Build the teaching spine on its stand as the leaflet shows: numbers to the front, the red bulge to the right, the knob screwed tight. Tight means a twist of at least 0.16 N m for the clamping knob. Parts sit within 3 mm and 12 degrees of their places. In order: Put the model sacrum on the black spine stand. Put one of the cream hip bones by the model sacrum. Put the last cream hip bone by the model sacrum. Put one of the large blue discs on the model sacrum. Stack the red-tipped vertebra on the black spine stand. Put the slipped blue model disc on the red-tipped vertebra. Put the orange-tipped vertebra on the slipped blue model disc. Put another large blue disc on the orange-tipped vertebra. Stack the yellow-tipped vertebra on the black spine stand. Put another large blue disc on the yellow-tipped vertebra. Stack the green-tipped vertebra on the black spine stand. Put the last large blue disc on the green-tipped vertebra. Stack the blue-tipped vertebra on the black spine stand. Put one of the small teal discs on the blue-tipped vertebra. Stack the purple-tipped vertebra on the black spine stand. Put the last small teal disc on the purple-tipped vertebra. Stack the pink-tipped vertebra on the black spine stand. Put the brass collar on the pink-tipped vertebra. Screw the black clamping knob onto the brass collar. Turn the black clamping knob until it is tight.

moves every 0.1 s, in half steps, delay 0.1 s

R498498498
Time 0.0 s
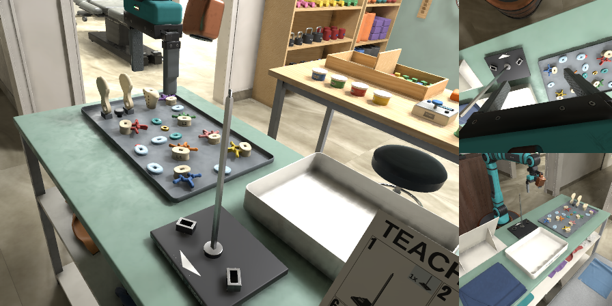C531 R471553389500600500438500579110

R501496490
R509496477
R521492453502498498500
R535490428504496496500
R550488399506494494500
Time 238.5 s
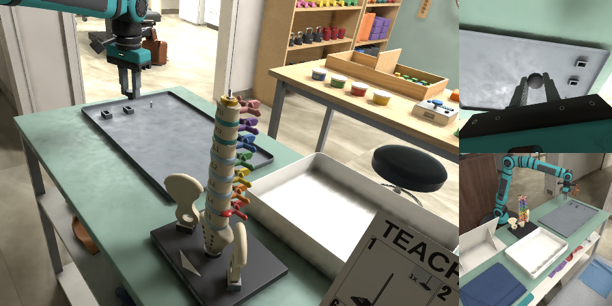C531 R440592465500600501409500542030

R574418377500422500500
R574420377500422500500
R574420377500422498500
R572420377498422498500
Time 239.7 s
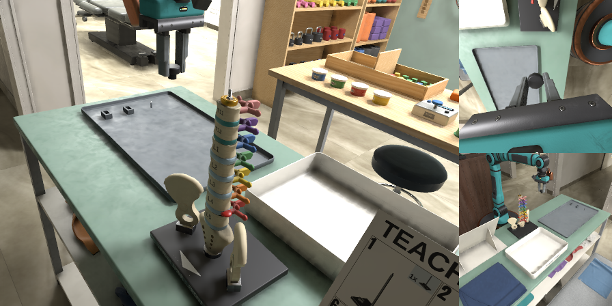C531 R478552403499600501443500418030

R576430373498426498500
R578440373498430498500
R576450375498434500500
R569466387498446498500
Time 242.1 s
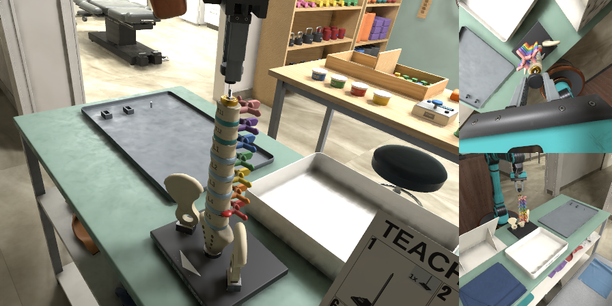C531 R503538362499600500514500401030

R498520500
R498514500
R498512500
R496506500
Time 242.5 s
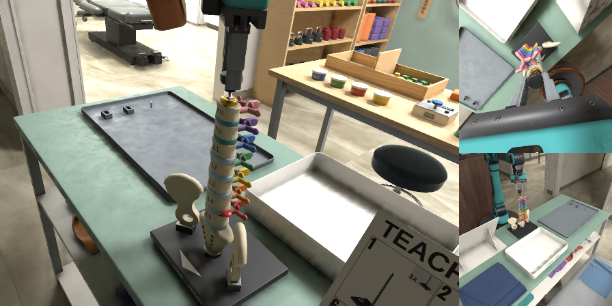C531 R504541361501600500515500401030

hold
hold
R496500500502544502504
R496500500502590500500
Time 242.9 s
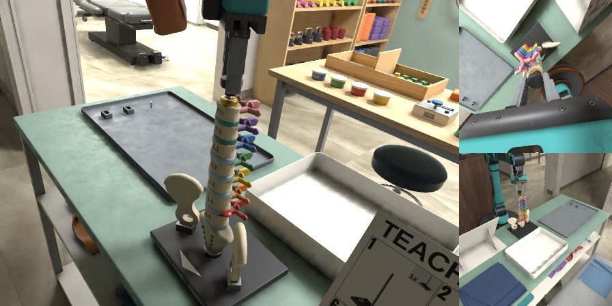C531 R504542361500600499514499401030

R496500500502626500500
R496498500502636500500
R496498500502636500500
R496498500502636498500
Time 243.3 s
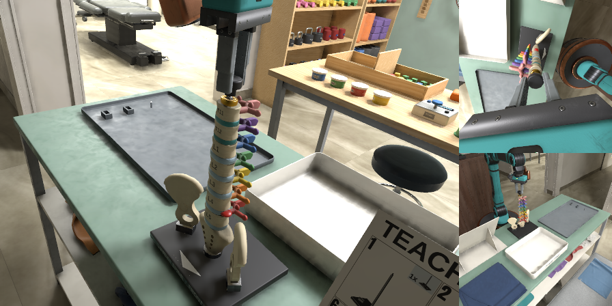C531 R504542361500600499447499415030

R496498500502636498500
R496498500502638498500
R496498500502638498500
R496498500502638498500
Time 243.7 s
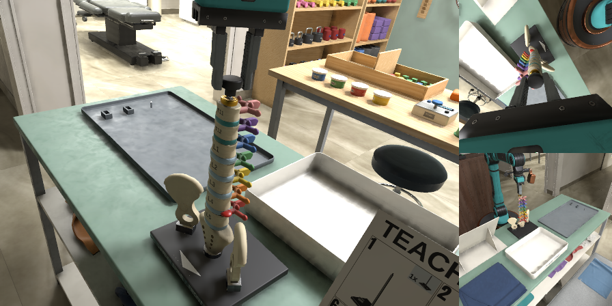C531 R504542362499600500402499480030

R496498500500636498500
R494498500500636498500
R494498500498636498500
R494498500498638498500
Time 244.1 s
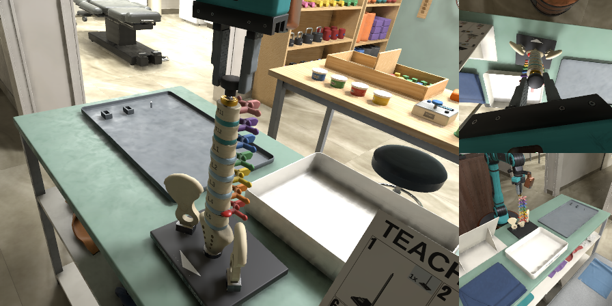C531 R504542362499600501418499557030

R494498500498638498500
R494498500498638498500
R494498500498636498500
R494498500498636500500
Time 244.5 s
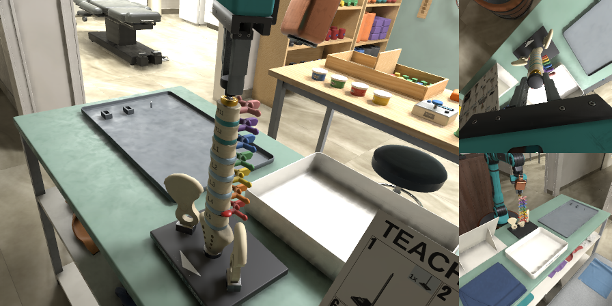C531 R504542361500600501485499599030

R494498500498636500500
R494498500498638502500
R494498500498638502500
R494498500500638502500
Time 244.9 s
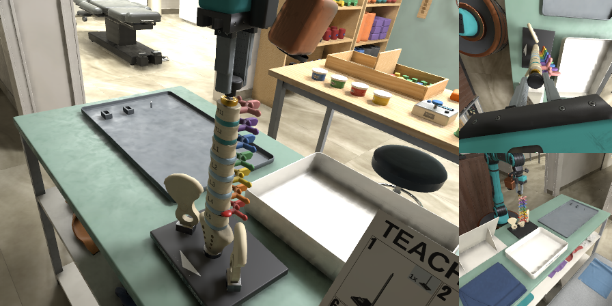C531 R504542361501600500561499579030

R494498500500636502500
R494498502500636502500
R494498502500636502500
R494498502500638502500
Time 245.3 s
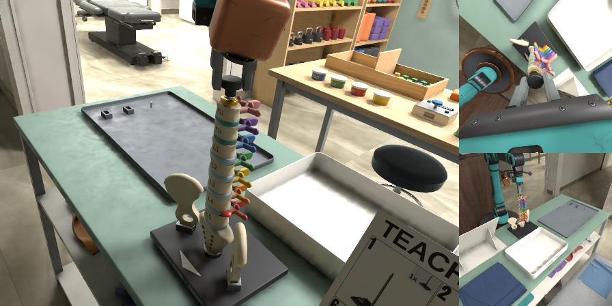C531 R504542361501600500600499510030

R494498502500638502500
R494498502502630502500
R494498502502592502500
hold
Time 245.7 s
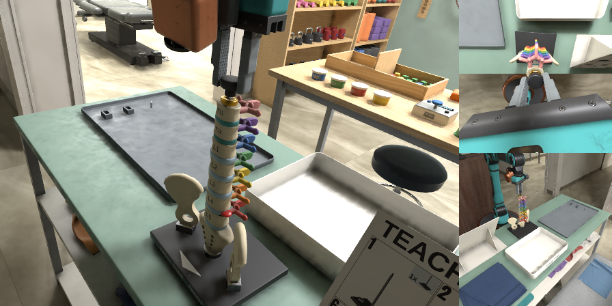C531 R504542361500600500577499436030

hold
hold
hold
R496498502500502500514
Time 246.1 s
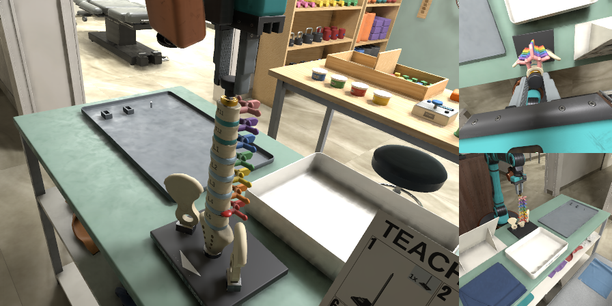C531 R504542361500600500569500427030

R496498502502502500513
hold
hold
R498496498500492502500
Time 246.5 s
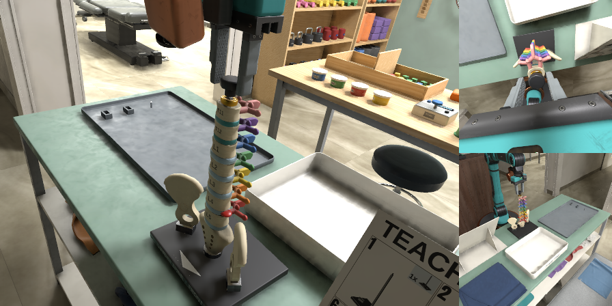C531 R503542362500600500568500427043

R498496498500454500500
R498498498500410500500
R496498498500376500500
R496498500500364500500
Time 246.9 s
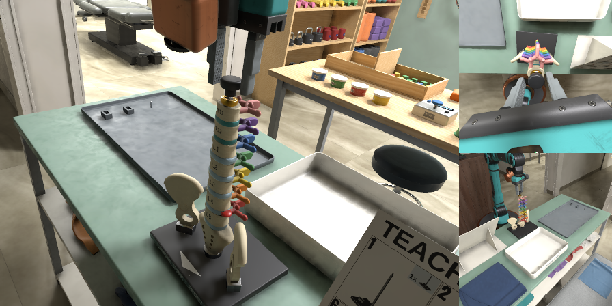C531 R504542362500600500588500452043

R498498500500362500500
R498498500500362500500
R498498498500362500500
R498498498500362500500
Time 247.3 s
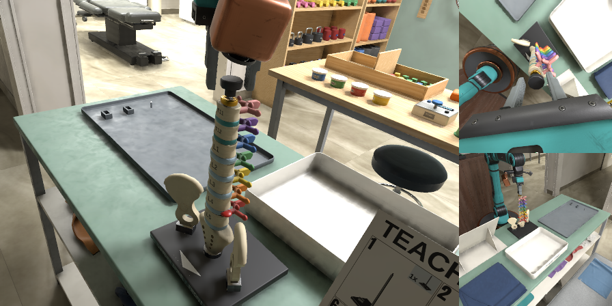C531 R504542362499600500595501532043

R498498498500364498500
R498498500500364498500
R498496500500362500500
R498496500500362500500
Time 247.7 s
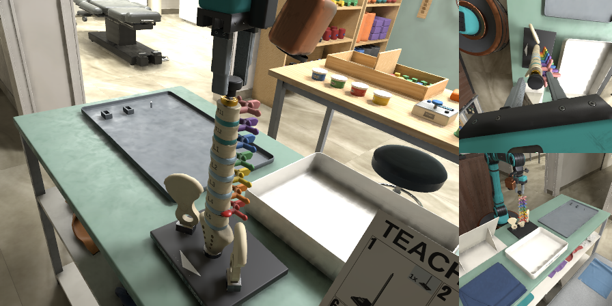C531 R503542362500600500542500591043

R498498498500362500500
R498498498502362500500
R498498498502362500500
R498498500500362500500
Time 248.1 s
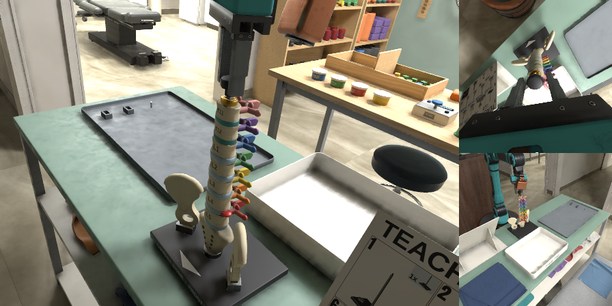C531 R503542362500600500461500592043

R498498500500364500500
R496498500500364500500
R498496498500362500500
R498496498500362500500
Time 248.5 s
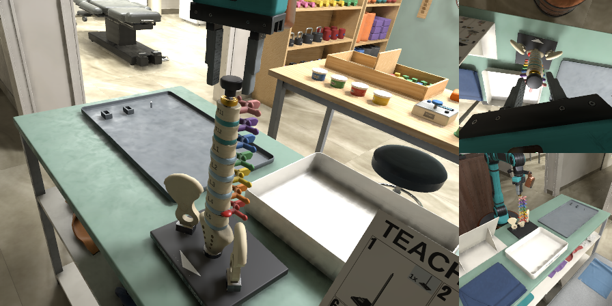C531 R503542362500600500406500535043

R498496498500362502500
R498498500500362502500
R498498500500362502500
R498498500500370500500
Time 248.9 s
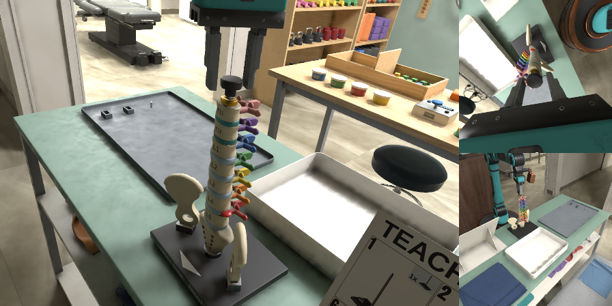C531 R503542362500600500411500454043

R498498498500408500500
hold
hold
hold
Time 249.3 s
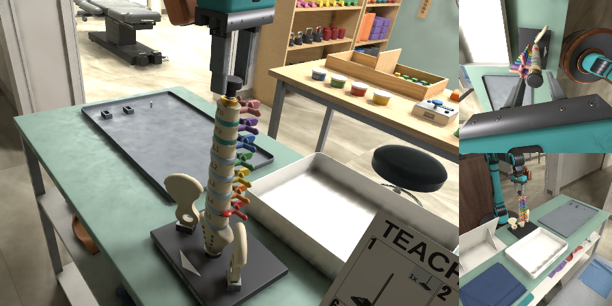C531 R503542362500600500445500417043

hold
R498498500500500500481
hold
hold
hold
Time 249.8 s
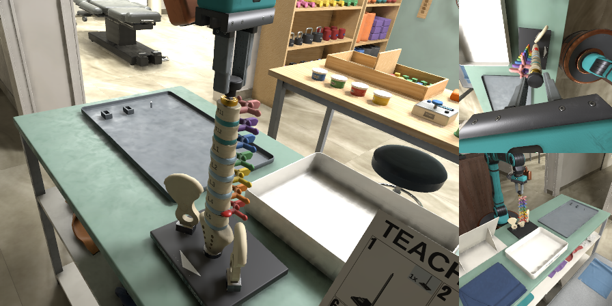C531 R503542362500600500445500417031

R498498498500508500500
R498498498500546500493
R498498498500590500504
R498498498500624500500
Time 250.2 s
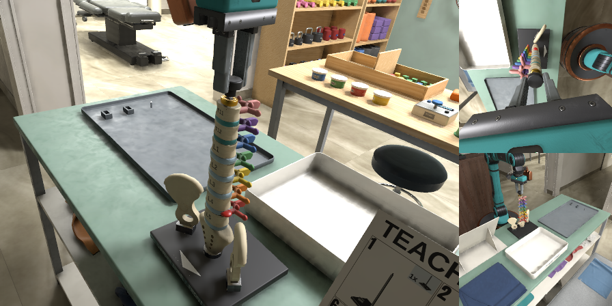C531 R504542362500600500434500425030

R498498498500634500500
R496498498500638500500
R496498498500638500500
R496498498500640500500
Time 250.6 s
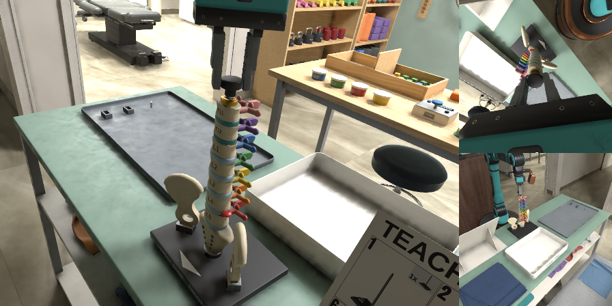C531 R504542362500600500400500494030

R496498498500638500500
R494498498500638500500
R494498498498638500500
R494498498498638500500
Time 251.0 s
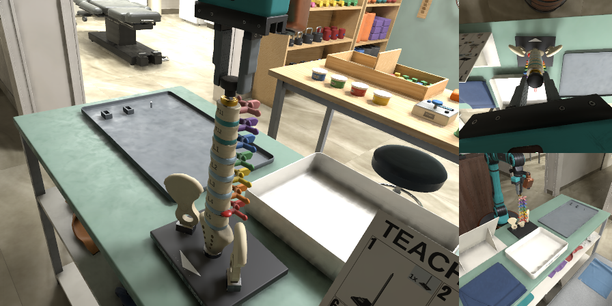C531 R504542362500600501428500569030

R494498498498640500500
R492498499500640500500
R492498501500640500500
R492498501500638500500
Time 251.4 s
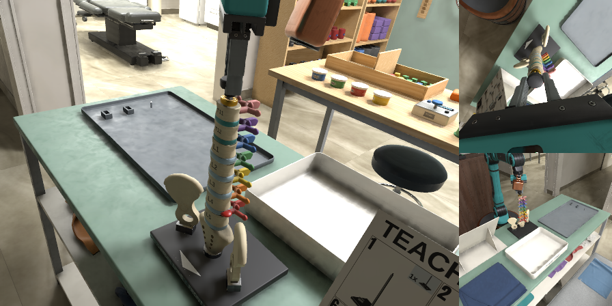C531 R504542361501600500502500600030

R492498503500638502500
R492496503500638502500
R492496503500638502500
R492496503500638502500
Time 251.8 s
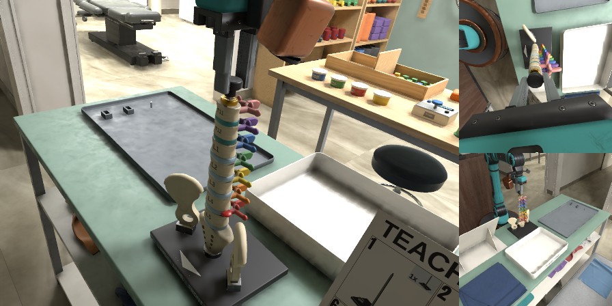C531 R504542361501600500575500566030

R492498503500638502500
R494498502502638500500
R494496504502638500500
R494496504502638500500
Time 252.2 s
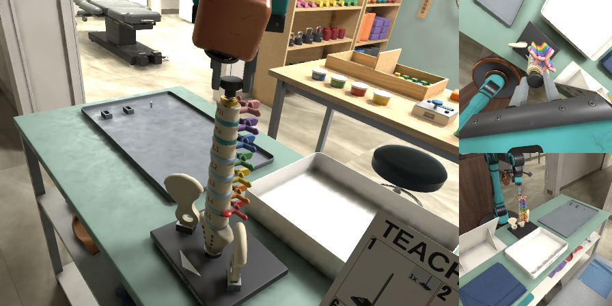C531 R504542361500600500600500490030

R494496504500632500500
R496496504502594500500
hold
hold
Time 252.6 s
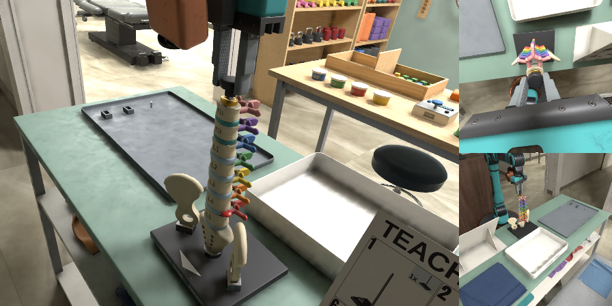C531 R504542361500600500570500429030

hold
hold
R496496504502500500515
R496496504502500500513
hold
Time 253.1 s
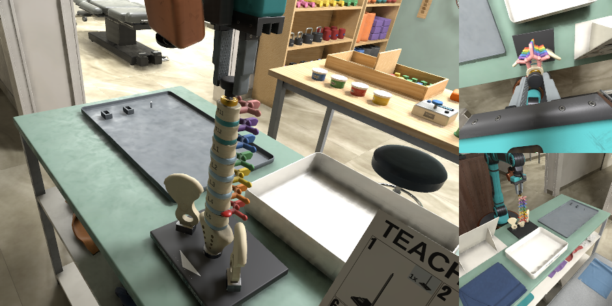C531 R504542361500600500569500427032

R498498500500500500500
R498498498500476500500
R498498498500432500500
R498498498500390500500
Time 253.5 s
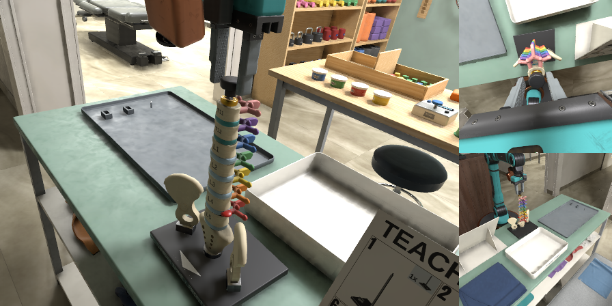C531 R503542362500600500570500429043

R498498498500368500500
R498498500500364500500
R498498500500362500500
R498498500500362500500
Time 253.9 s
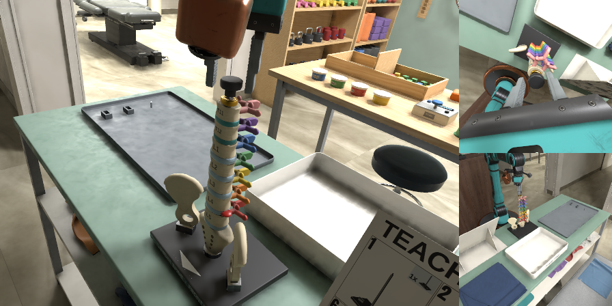C531 R503542362499600500600501491043

R498498498500362500500
R498498498500362500500
R498498498500362500500
R498496500502362500500
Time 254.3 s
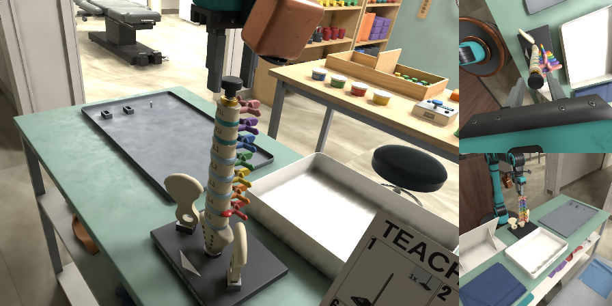C531 R504542362499600499574501567043

R498496500502364500500
R498498498502364500500
R498498498500364500500
R498498498500362500500
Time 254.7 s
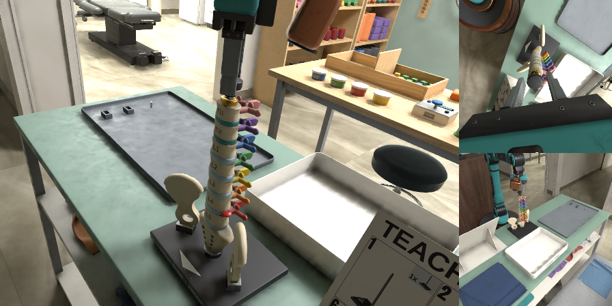C531 R504542362500600500502500600043

R498498500500362500500
R498498500502362500500
R496498500502362500500
R498496498502362500500
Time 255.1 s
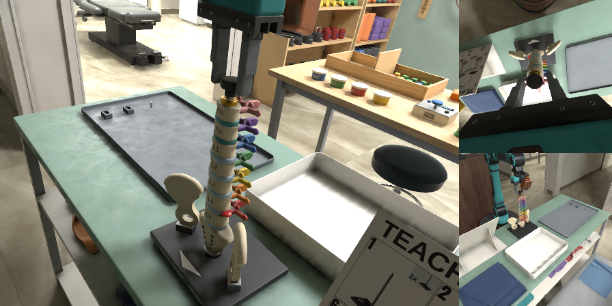C531 R504542362500600499428500569043

R498496498500362500500
R498498498500362500500
R498498500500362500500
R498498500500364500500
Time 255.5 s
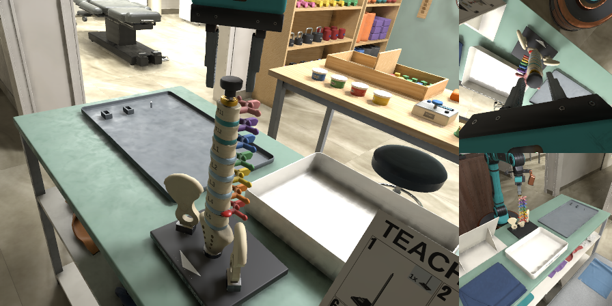C531 R504542362500600500400500494043

R498498500500364500500
R498498498500388500500
R498498498500430502500
hold
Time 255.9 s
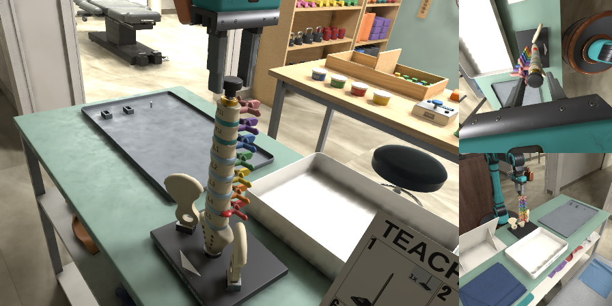C531 R503542362500600500429501430043

hold
hold
hold
R498498500500500498481
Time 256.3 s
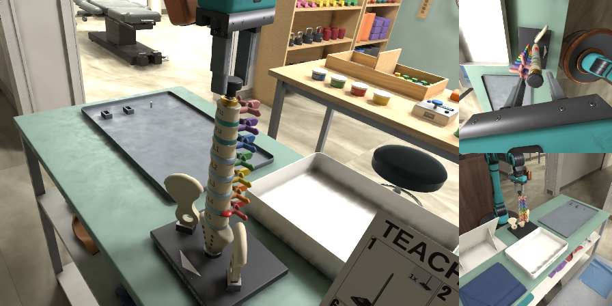C531 R504542362500600500445500417043

hold
hold
R498498500500500500500
R498498500500524500500
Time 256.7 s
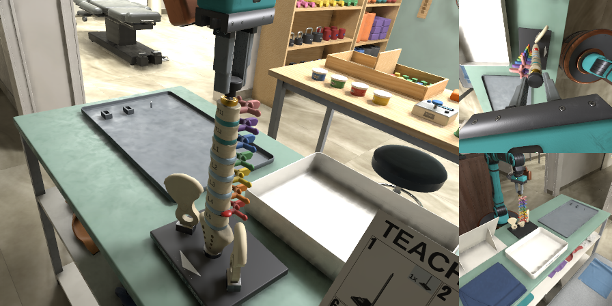C531 R504542362500600500445500417030

R498498500500568500493
R498498500500610500504
R498498498500632500500
R496498498500636500500
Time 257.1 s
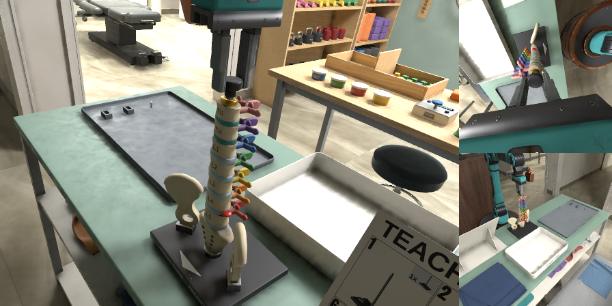C531 R504542362500600500416500446030

R496498498500638500500
R496496498500638500500
R496496498500638500500
R494496498500638500500
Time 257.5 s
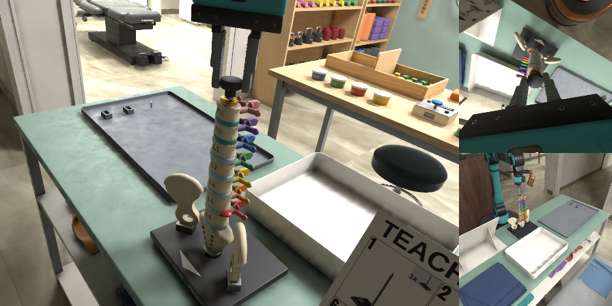C531 R504542362500600500403500525030

R494496498500638500500
R494496498500638500500
R494496498500638500500
R494496500500638500500
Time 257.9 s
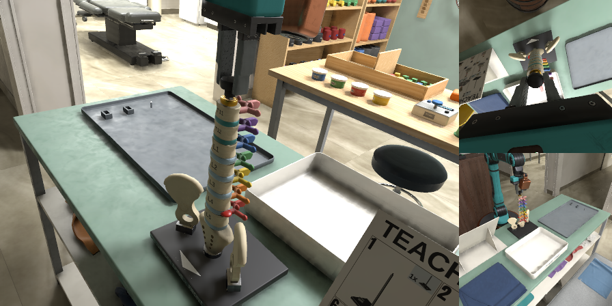C531 R504542362500600500453500588030

R492496501500638500500
R492496501500636500500
R492496501500636500500
R492496501500638502500
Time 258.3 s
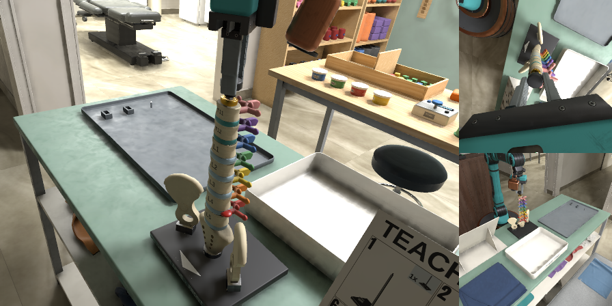C531 R504542361501600500533500595030

R492496503500638502500
R492496503500638502500
R492496503500638502500
R494496502502638500500
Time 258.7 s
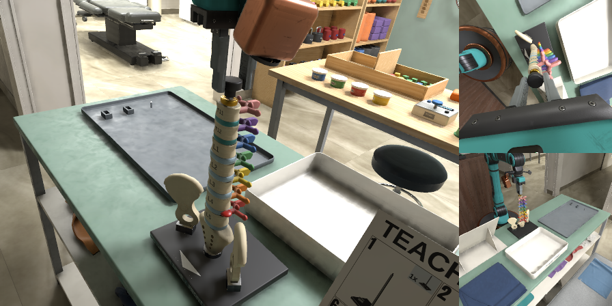C531 R504542361500600499592500540030

R494496502502638500500
R494496504502638500500
R494496504502638500500
R496496504502612500500
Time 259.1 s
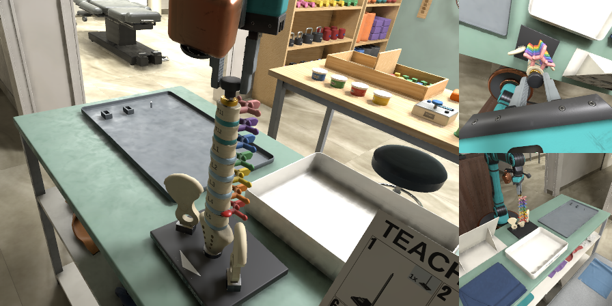C531 R504542361500600499592500460030

R496496504502568500500
hold
hold
hold
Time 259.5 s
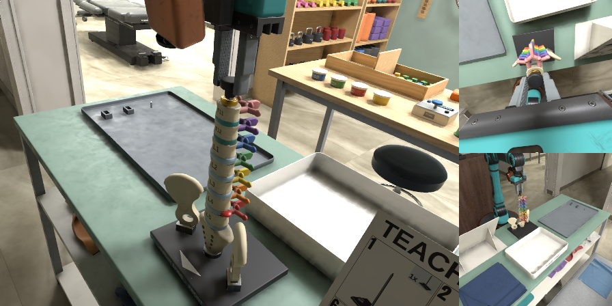C531 R504542361500600500568500427030

hold
R496496502500500500514
R496496502500500500513
hold
hold
